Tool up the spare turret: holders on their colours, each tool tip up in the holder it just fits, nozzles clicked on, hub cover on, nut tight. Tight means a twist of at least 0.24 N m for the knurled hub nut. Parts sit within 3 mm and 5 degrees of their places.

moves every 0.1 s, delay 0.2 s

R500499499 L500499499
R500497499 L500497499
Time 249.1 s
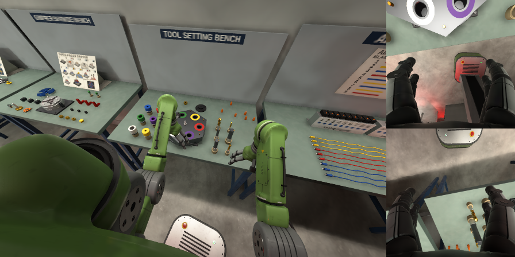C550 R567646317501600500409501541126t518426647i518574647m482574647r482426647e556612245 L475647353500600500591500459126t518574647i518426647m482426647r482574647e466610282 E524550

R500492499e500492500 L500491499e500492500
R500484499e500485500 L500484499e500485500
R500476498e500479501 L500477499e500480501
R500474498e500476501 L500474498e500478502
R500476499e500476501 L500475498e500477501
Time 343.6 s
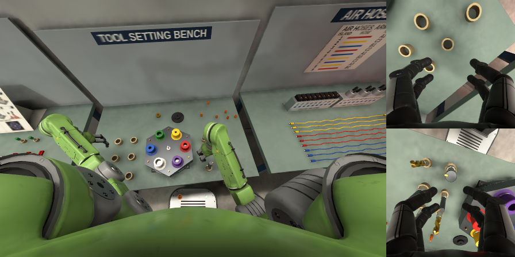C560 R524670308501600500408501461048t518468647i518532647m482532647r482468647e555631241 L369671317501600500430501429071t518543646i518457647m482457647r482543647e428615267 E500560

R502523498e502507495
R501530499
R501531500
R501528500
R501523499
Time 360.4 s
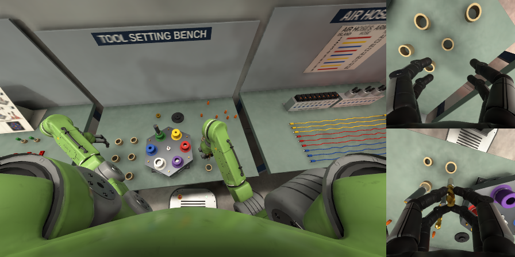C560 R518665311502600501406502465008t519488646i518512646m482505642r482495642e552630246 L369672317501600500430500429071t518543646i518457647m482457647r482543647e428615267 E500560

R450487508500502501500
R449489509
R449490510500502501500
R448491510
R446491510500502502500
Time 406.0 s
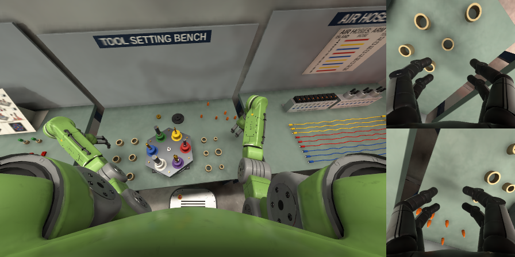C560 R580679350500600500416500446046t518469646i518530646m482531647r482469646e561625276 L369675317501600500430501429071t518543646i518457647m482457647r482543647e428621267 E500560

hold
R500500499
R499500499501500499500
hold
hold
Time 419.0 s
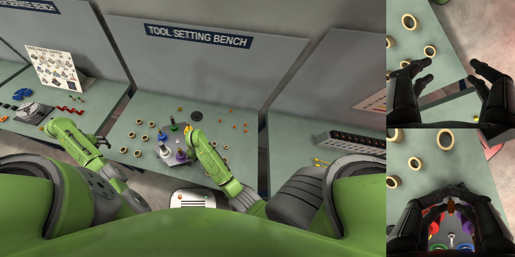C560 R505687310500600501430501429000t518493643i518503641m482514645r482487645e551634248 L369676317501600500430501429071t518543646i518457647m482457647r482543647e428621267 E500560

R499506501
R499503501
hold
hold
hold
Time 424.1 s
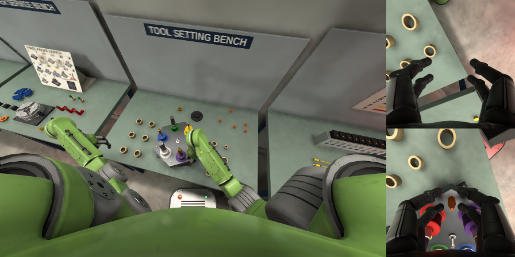C560 R506685312500600501430501429038t518472647i518526647m482528647r482472647e551633248 L369676317501600500430501429071t518543646i518457647m482457647r482543647e428621267 E500560

R541486520500513500500m500499500r500501500
R547495524499514500500r500501500
R549500526500515499500
R549503526500516499500
R549506526500516499500
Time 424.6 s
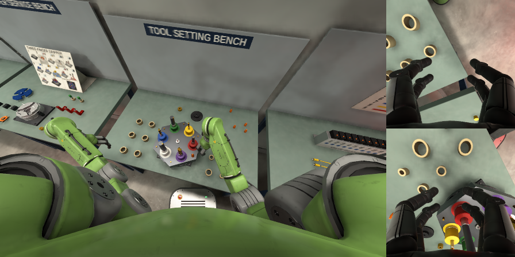C560 R525678322499600500417500445044t518470647i518530646m482530647r482470647e551631250 L369676317501600500430501429071t518543646i518457647m482457647r482543647e428621267 E500560

R548507526500515499500
R548509525501515499500
R548510525501515499500
R549511525500515499500
R549510525500515499500
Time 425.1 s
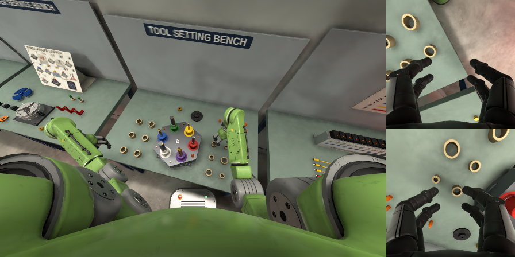C560 R553682337500600500404500474044t518470647i518530646m482530647r482470647e553632261 L369676317501600500430501429071t518543646i518457647m482457647r482543647e428621267 E500560

R548510526501515499500
R548511526501515499500
R548511525501516499500
R547512524501516499500
R546515523501515499500
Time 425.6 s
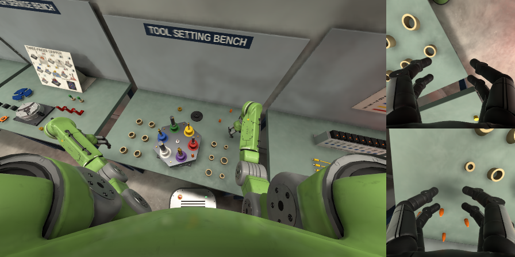C560 R579688352500600500400500502044t518470647i518530646m482530647r482470647e560631277 L369676317501600500430501429071t518543646i518457647m482457647r482543647e428621267 E500560

R544518523501513499500
R535518518501511499500
R524516512501508499500
R512510506501504499500
hold
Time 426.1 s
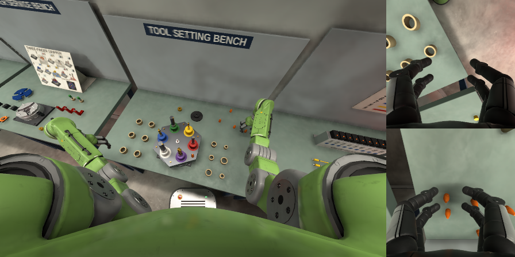C560 R599698362500600499403500524044t518470647i518530646m482530647r482470647e570625291 L369676317501600500430501429071t518543646i518457647m482457647r482543647e428621266 E500560

hold
hold
hold
hold
hold
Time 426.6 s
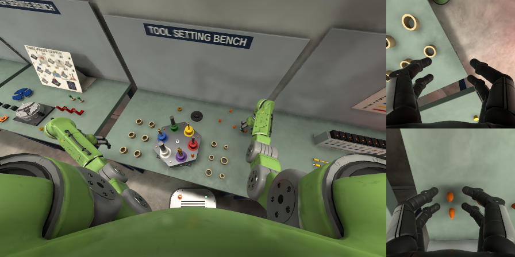C560 R600698363501600500403501525044t518470647i518530646m482530647r482470647e571625292 L369676317501600500430501429071t518543646i518457647m482457647r482543647e428621266 E500560

hold
hold
R500510499
R500521499
R501524499
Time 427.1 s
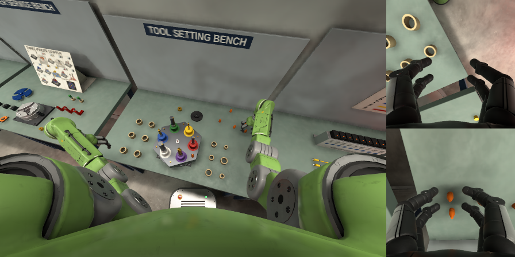C560 R600699363501600500403501525044t518470647i518530646m482530647r482470647e571625291 L369676317501600500430501429071t518543646i518457647m482457647r482543647e428621266 E500560

R501520500
R500511500
hold
hold
hold
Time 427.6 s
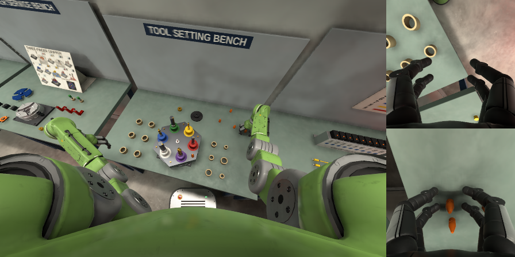C560 R600709363501600500403501525044t518470647i518530646m482530647r482470647e572625294 L369676317501600500430500429071t518543646i518457647m482457647r482543647e428621266 E500560

hold
hold
R501499499
hold
hold
hold
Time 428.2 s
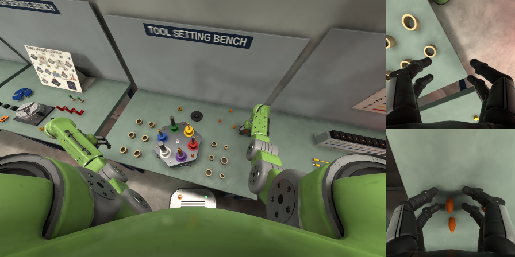C560 R600709363501600500403501525044t518470647i518530646m482530647r482470647e572625294 L369676317501600500430501429071t518543646i518457647m482457647r482543647e428621266 E500560

R501501498t500506500i500495500m500494500r500506500
R501502498t500512500i500489500m500488500r500511500
Rt500513500i500488500m500487500r500512500
Rt500513500i500488500m500487500r500512500
Rt500506500i500489500m500494500r500511500
Rt500506500i500495500m500494500r500506500
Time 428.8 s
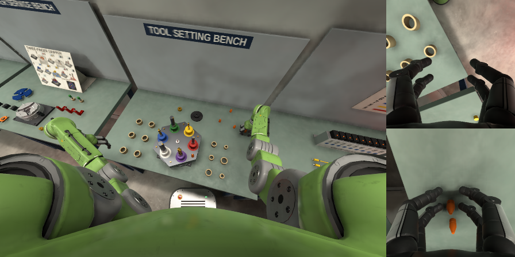C560 R601709363501600500403501525025t518480647i518522647m482521647r482478647e572625294 L369676317501600500430501429071t518543646i518457647m482457647r482543647e428621266 E500560

Ri500495500m500499500r500500499
Rt500506497i500494497m500489496r500509496
R500499499t500510495i500486493m500481492r500518492
R497491499t500516491i500478487m500472485r500527486
R492483498t500518489i500475484m500465479r500534480
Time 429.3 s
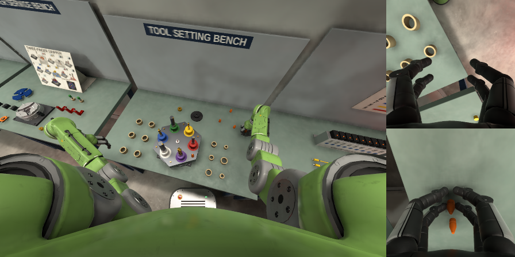C560 R601709363501600500403501525002t518491646i518509645m482515647r482485647e572625294 L369676317501600500430501429071t518543646i518457647m482457647r482543647e428621266 E500560

R479481496i500476485r500534480
R464481492
R456484486i500477486
R453487481
R454490476
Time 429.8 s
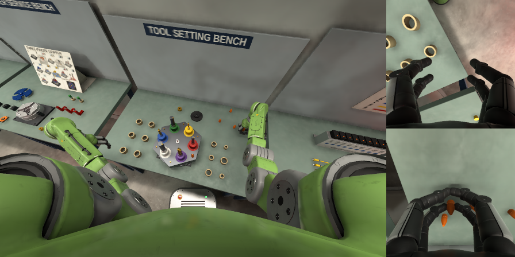C560 R591702361501600500403501525000t518495643i518505642m482513646r482486646e566628288 L369676317500600500430500429071t518543646i518457647m482457647r482543647e428621266 E500560

R456491472
R457493467
R459494463
R461494461
R463494461
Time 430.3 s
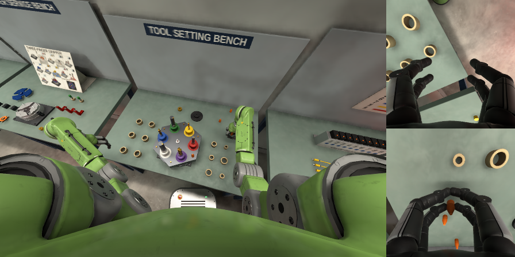C560 R565695346502600501403501525000t518495643i518505642m482513646r482486646e554636266 L369676317501600500430501429071t518543646i518457647m482457647r482543647e428621266 E500560

R464494460
R465493459
R465493459
R465494460
R463494462
